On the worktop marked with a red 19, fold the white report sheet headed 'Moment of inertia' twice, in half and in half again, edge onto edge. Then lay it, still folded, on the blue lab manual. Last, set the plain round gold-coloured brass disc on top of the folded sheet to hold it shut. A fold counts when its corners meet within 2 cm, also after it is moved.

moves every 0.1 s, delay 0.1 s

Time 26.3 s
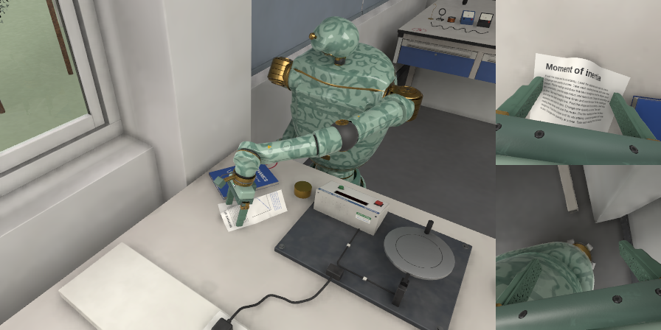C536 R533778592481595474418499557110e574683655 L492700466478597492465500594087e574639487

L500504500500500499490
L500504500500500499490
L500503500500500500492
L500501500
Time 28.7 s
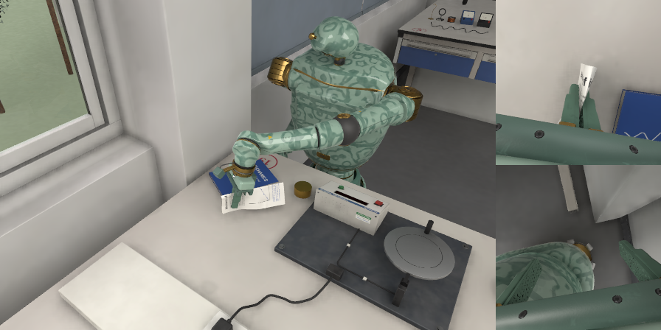C536 R533778592481595474418499557110e574682655 L492689465478597492465500594002e574632487

hold
hold
hold
L501500502506499503500
L502500505513497506500
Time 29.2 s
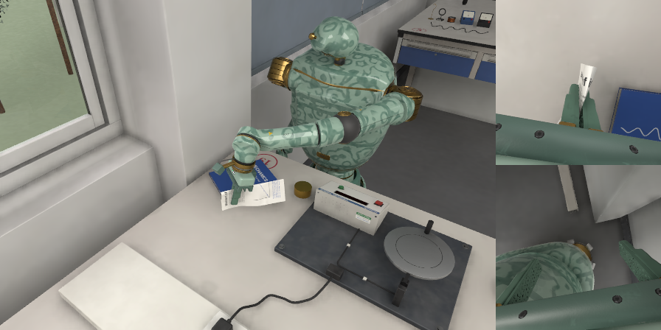C536 R533778592481595474418500557110e574682655 L492687466478597493465499594002e575632486

L503501506520496509500
L503501509526495512500
L503500509530494514500
L503499508530494514500
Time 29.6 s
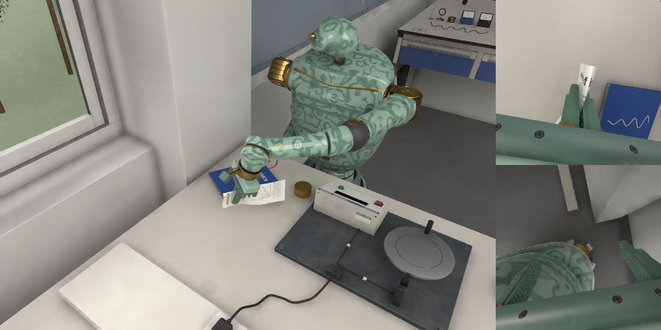C536 R533778592481595474418500557110e574682655 L493688469464591520461465585002e584638477

L502500507529495513500
L502501505525496511500
L504508500515497507500
L505514497506498503500
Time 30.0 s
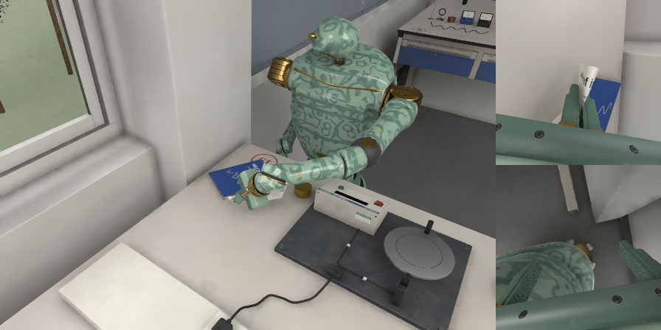C536 R533778592481595474418500557110e574682655 L494688471447570548465430563002e590648473

L505517495
L505517495501500500522
L503511497
L501504499500500500540
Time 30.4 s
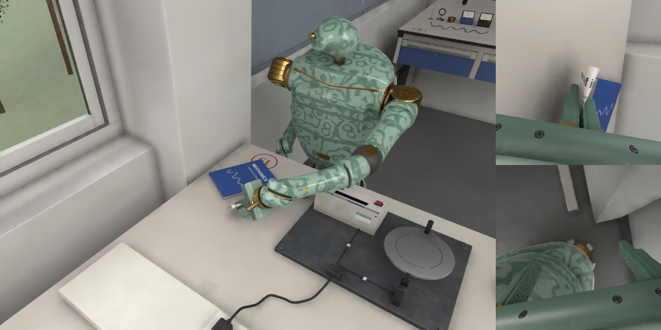C536 R533778592481595474418499557110e574682655 L496695469445567550466428560019e591652473

L498495504499500500534
L498496503
L503499493
L509497483
